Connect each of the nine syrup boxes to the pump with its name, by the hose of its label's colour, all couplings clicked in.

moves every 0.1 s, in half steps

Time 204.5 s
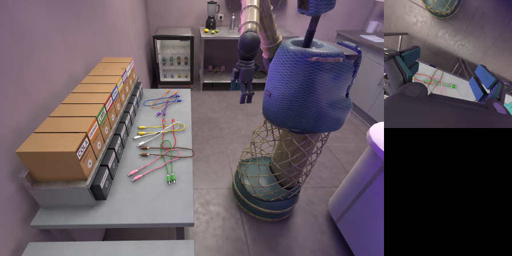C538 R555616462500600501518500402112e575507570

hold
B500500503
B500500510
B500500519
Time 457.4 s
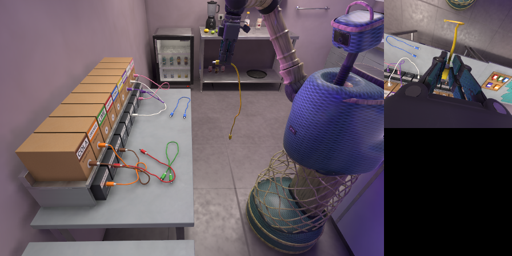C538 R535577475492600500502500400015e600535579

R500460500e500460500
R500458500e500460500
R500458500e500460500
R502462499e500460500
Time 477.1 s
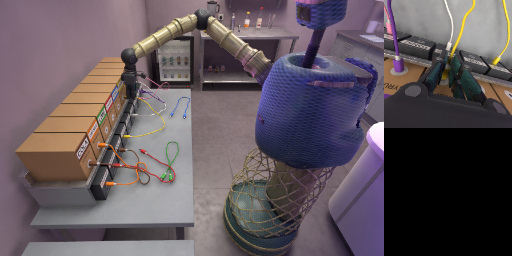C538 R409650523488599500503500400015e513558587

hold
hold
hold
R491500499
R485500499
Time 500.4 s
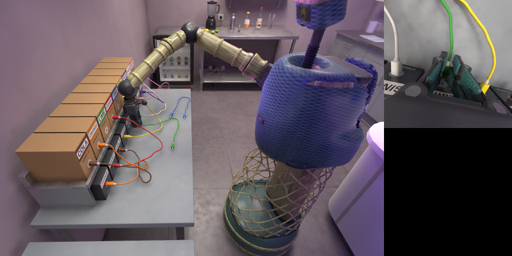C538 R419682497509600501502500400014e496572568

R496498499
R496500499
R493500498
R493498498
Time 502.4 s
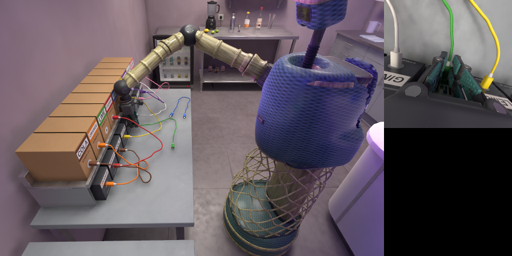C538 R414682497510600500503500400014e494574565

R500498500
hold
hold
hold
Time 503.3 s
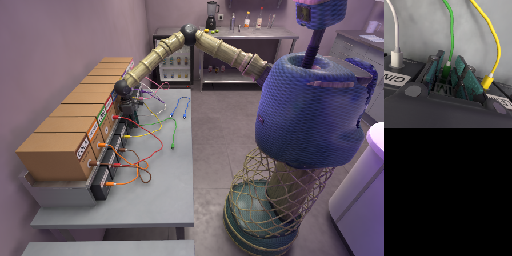C538 R414682497509600501503500400028e494574566

hold
R504462499
R506422500500498500516e519466513
R512390498500490500500e527454519
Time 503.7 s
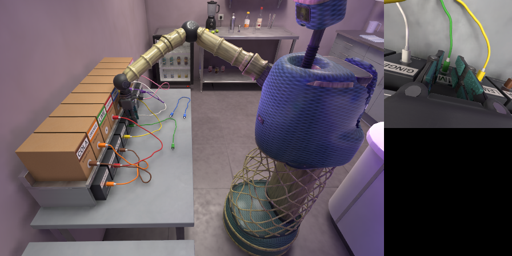C538 R415671497509600501504500400036e496570567

R518380498499478503500e533446519
R527380492499468504500e538444521
R543388484499460504500e538450526
R571414473499454504500e539454532
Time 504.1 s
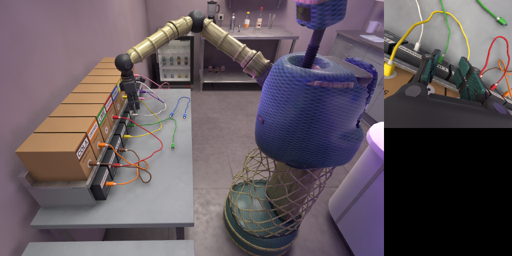C538 R422646495504600501530500405044e505558573

R597444463499450504500e540462533
R612474456497450505500e539472538
R617490452497448505500e532482534
R620500454497448503500e524490530
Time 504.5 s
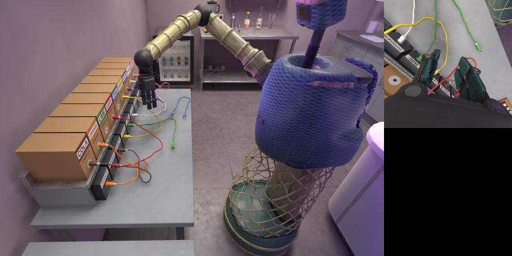C538 R447640485499600500564501423044e513551580

R621502451494448502500e521492527
R619502452494448502500e516496522
R617508452494448502500e509500516
R607534453494448502500e496512508
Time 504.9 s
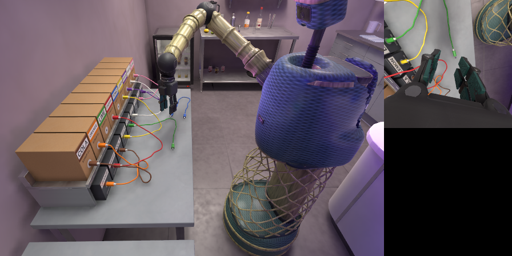C538 R470641476497600496586501450044e517549585

R587564458494448500500e480528498
R541596472494450500500e463550495
R498614486494454500500e453570496
R474618498493458498500e453576498
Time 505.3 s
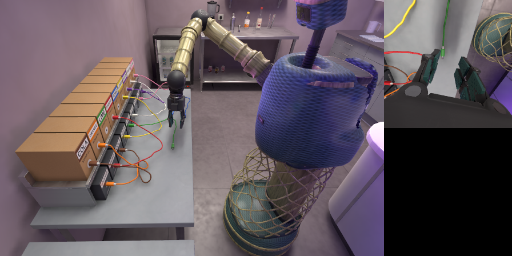C538 R479663470499600491599500489044e510559584

R469608501493464498500e460572498
R473588500496478499500e467558496
R479568500498490501500e477542493
R488538502
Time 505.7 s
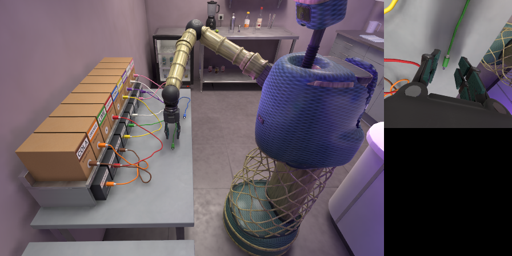C538 R474680470501599488600499504044e503571583

R496512499
hold
hold
R501518497500498500484
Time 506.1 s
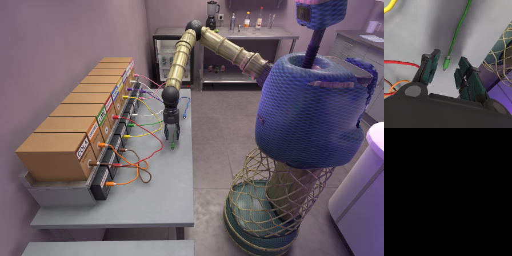C538 R474681470501599488600500504044e502572582

R501536496
R501544496
R501544496e487522492
R501534497e488524495
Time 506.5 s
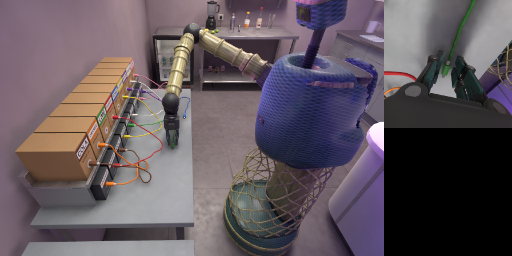C538 R474691469501599488600499505028e499576580

R502524499e493514498
R500512500
hold
hold
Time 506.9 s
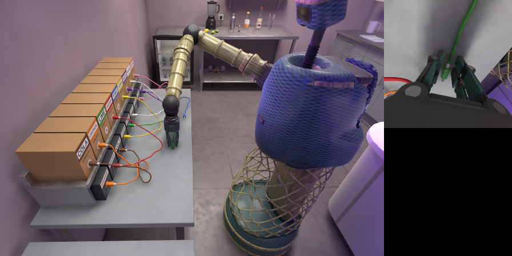C538 R474692469501599488600500505028e499577579

R502504499498500501472
hold
hold
hold
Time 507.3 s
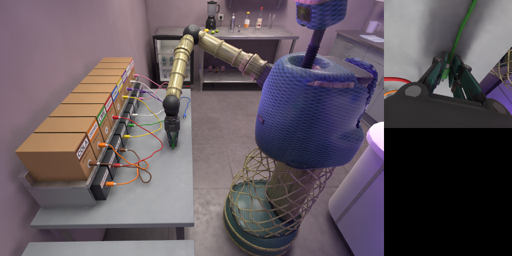C538 R474692469501599488600500505015e499577579

hold
hold
R510468499500504500500
R522428497500512500500e525454513
R532396496501528502500e535438516
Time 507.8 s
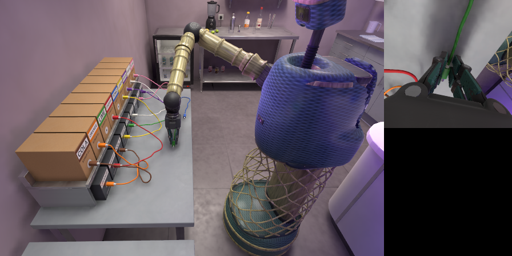C538 R476685469500599487600500500015e501573581

R537382497502542499500e542428514
R534378495501550497500e547422508
R523380493501554497500e547424502
R497386484501556497500e538430488
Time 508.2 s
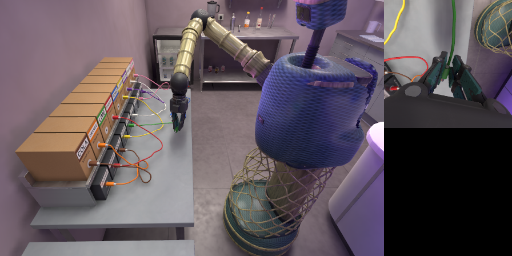C538 R483659468495599489594501465015e512556584

R467398477501556497500e524440471
R433424469501556497500e506454452
R409452464502556499500e488468437
R394476462502556499500e477482428
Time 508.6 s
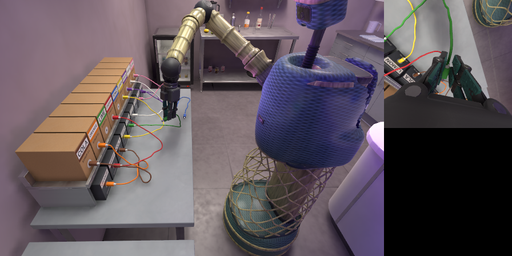C538 R473643463493599492574500433015e513546574

R388490464500556500500e473490422
R386498465501556502500e470498419
R383502464501556502500e466504414
R381508462501554502500e465512410
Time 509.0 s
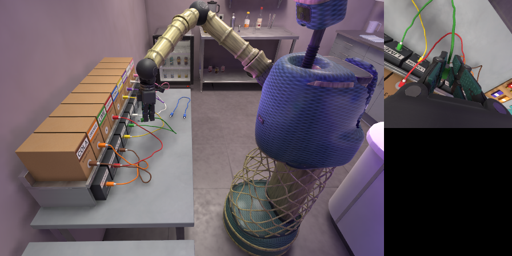C538 R445641455492600497534500406015e506546556

R385514463501550502500e464522413
R400522471501540502500e466530425
R419530477499526503500e470532440
R445534486499514503500e477530461
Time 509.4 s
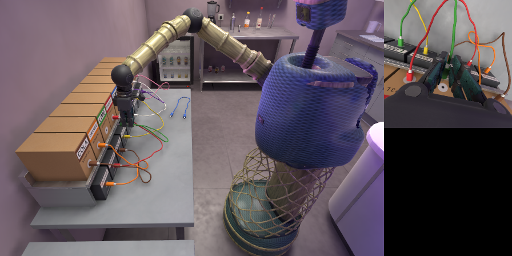C538 R423645448492600500505500400015e498552540

R465530490e482526476
R482518495
hold
hold
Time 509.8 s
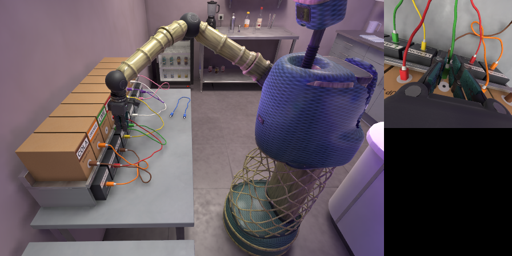C538 R418649447491600500503500400015e496556536

hold
R494502494
R486502490
R483502486501500502500
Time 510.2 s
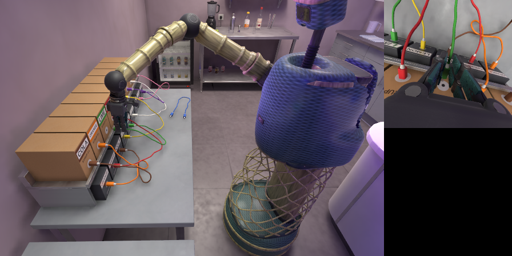C538 R416650446491600500503500400015e495556535

R484502488
R489500493
R493498498
R494498500
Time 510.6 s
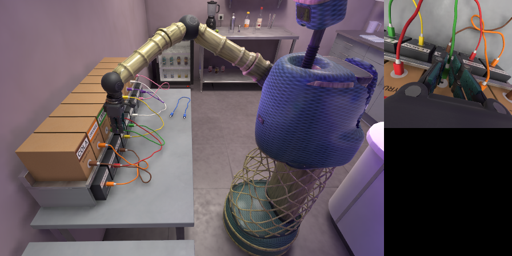C538 R413650444490599500503500400015e495557532

R494500500
R493500498
R493500498
R493500498
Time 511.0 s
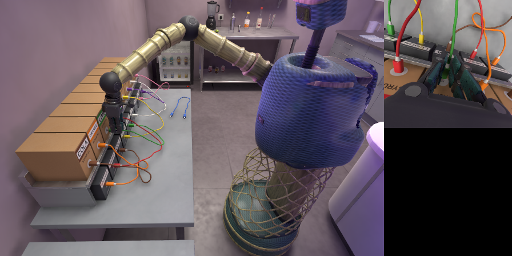C538 R412650444490599500503500400015e494558531

R494500500
R494500500
hold
hold
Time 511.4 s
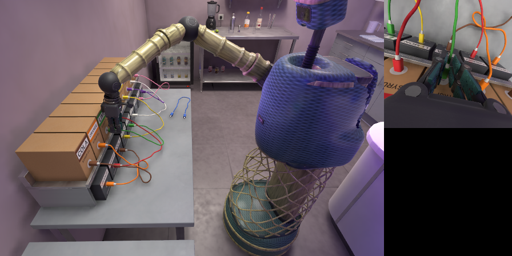C538 R411650444490600500503500400015e494559531

R491500499
R483500499
R481500500
R479500500
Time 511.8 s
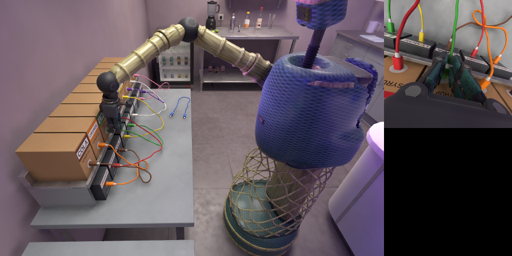C538 R410650444491600500503500400015e493560530

R477500499e493514498
R477500499
hold
hold
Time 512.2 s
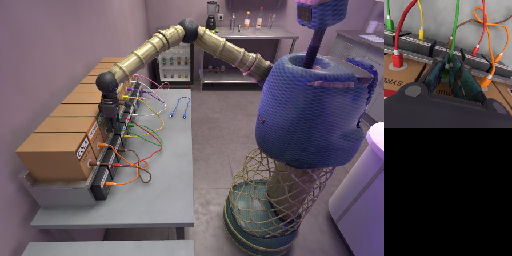C538 R408650444489599500503500400015e493561530

R490500501
R498500501
R502502499
hold
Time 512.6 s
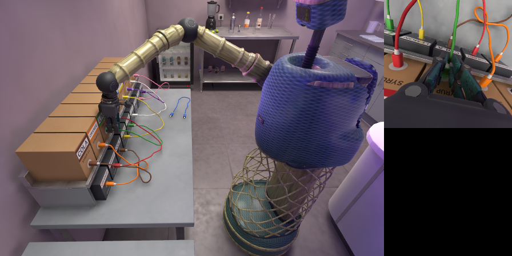C538 R408650444489599499503500400015e493560530

hold
R500500500501500497513
hold
hold
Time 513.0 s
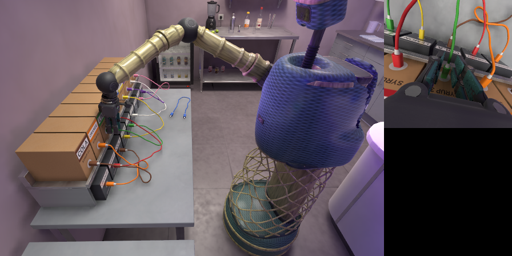C538 R408650444489599500503500400028e493560530

hold
hold
hold
R514472506
R531446518499498498516
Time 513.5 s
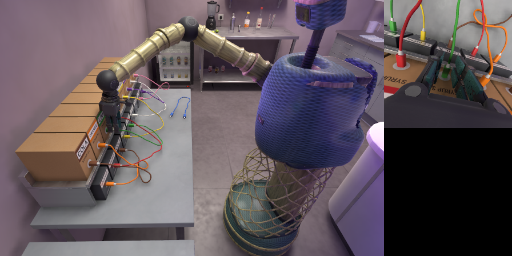C538 R410646445490599500503500400028e494559531

R551446549500494500500e530458568
R567470579500488500500e534462600
R570490595499480498500e539470616
R571498599501472497500e539482618
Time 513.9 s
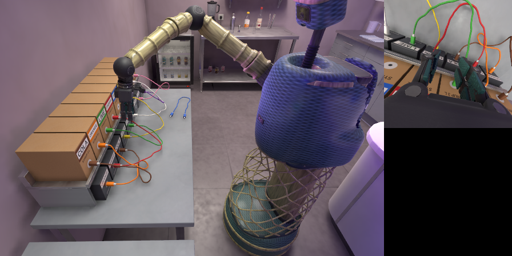C538 R424640462489599498515500401044e502550550

R573500597501470497500e542492619
R573500597501468497500e546498618
R573502598501468497500e549506615
R571504599501466497500e553514615
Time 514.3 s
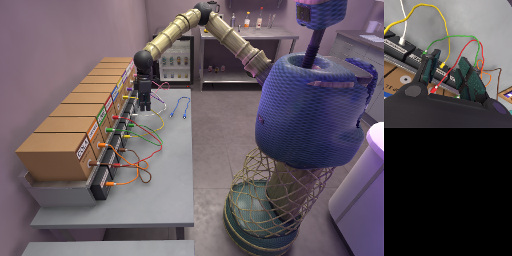C538 R440640483490599496538500408044e512549576

R571502599501466497500e557520614
R573500598501466497500e561526613
R573502598501464497500e564534610
R573504598503464497500e567540607
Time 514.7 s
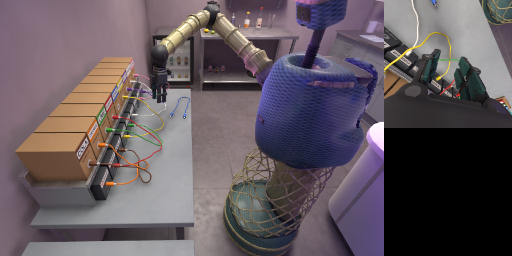C538 R456640505492599494561500421044e527554602

R571502599503464497500e573548603
R571504597501466497500e579556603
R568512600501466497500e579568597
R561524600503466497500e575578590
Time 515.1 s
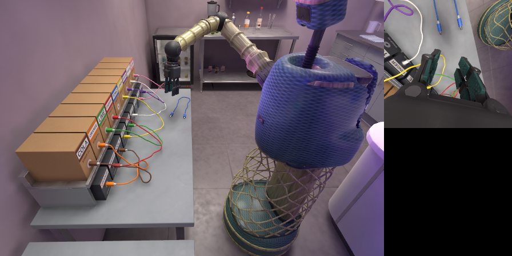C538 R472642527494600492580500440044e544567625

R540552592503466497500
R515578579503466497500
R492600561504468499500
R474606544502470499500
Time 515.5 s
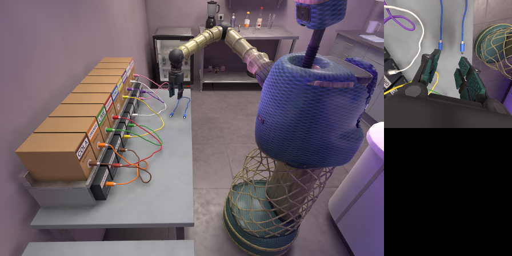C538 R474660543497600492592500461044e554584637

R469602533502474499500e484536503
R469594529502478499500
R476576522503484501500
R480558517
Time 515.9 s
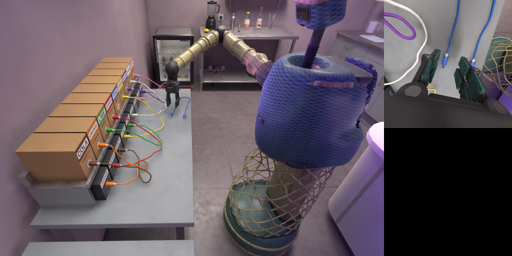C538 R468678549498600493597500475044e550589637

R490532509501498502500
hold
hold
hold
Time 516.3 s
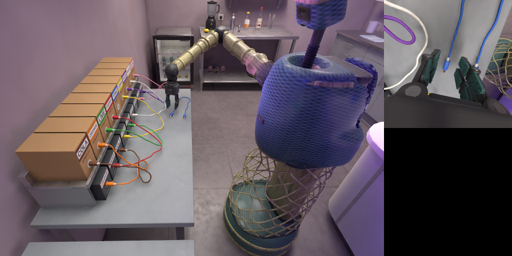C538 R467681549498600492597500476044e549590636

hold
hold
R502516499494500502484
R503532501488500502500
R501540504486498502500
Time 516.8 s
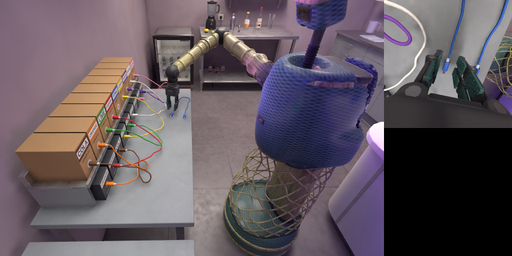C538 R467685549497599488597500476027e551593638

R501540502487498504500
R502532499490500503500
R502522499
R501510497e498510501
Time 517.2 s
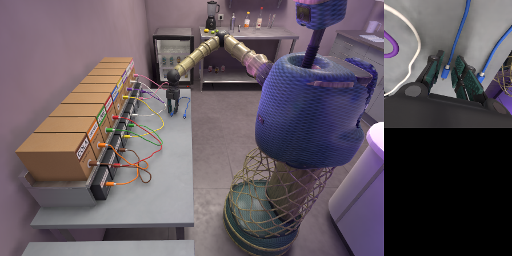C538 R467692550496598481597500476028e552597639

R501504497
R500504500500500500472
hold
hold
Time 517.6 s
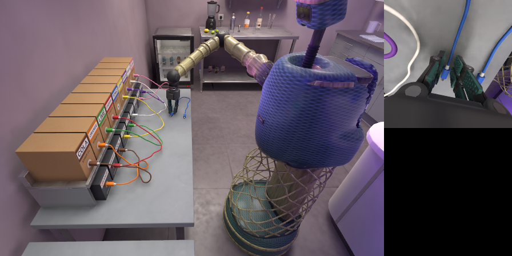C538 R467692550496598482597500476015e552598640

hold
hold
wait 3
R511470488500502500500
R524434478500508500500
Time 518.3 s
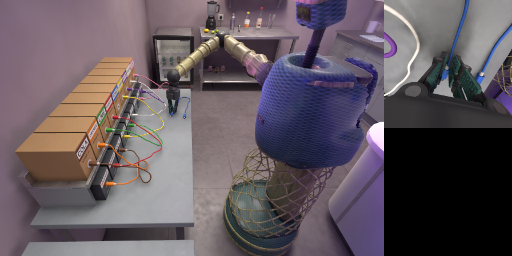C538 R468690549496598481597500475014e553597640

R533404471500520500500
R537390465500530500500
R537386463502534499500e518478503
R528384464501538497500e510468499
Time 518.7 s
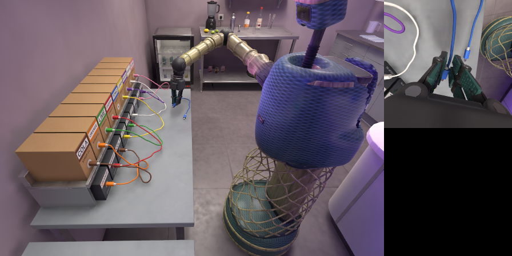C538 R475667542491598483590501457014e559594642

R508384466499540498500e496452487
R481386473499540498500e481438474
R440414483499542498500e464430461
R402444495499544498500e448430449
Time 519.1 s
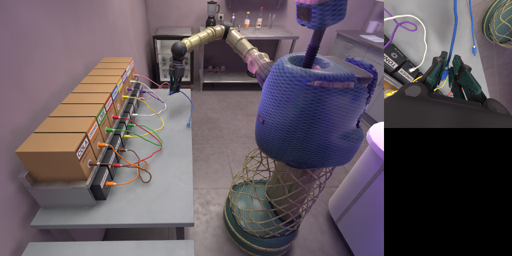C538 R473646537487598486575501434014e555582637

R380478507500544500500e441444447
R378504513501542502500e439458448
R385532514501542502500e437474449
R397556512501542502500e438486450
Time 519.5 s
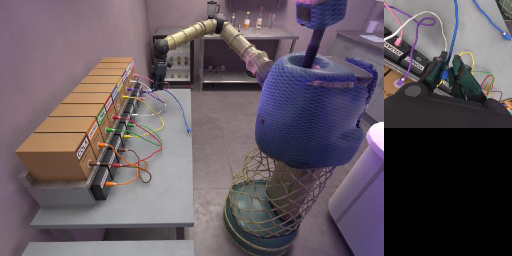C538 R445644539485598491546499411014e542572625

R421586508501542502500e445500459
R447606506501540504500e452512469
R467616508501538504500e457524476
R478614516501534502500
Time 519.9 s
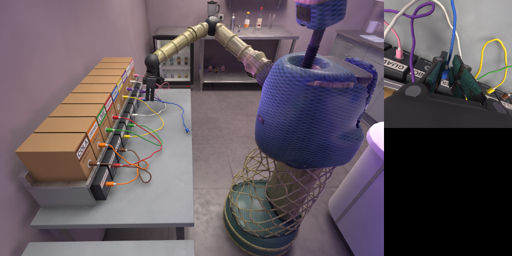C538 R431666541483598497517500401014e530573617

R478590530501526502500
R476560543501518502500
R479532547
R485516538500502500500e504520513
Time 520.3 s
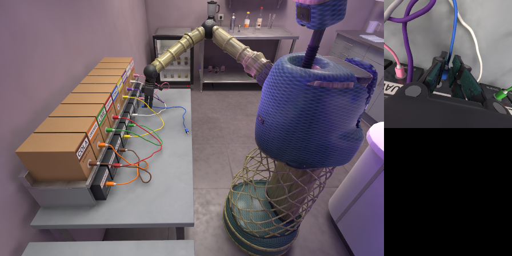C538 R426681550482598500503500400014e526578616

R490506522
hold
hold
hold
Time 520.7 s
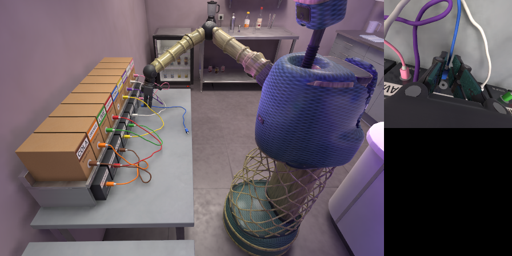C538 R425681552482598500503500400014e527579617

hold
hold
R494500495
R488500489499500503500
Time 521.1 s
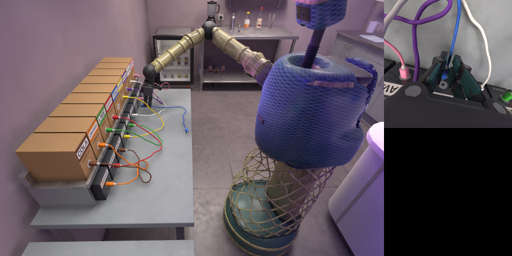C538 R424682552482598500503500400014e526579617

R484500488
R484500490
R487500494
R492498496
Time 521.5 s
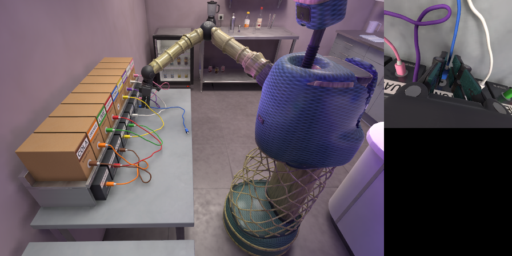C538 R421682550480598499503500400014e524579615

R496498499
R494498500
R491498499
R491498499
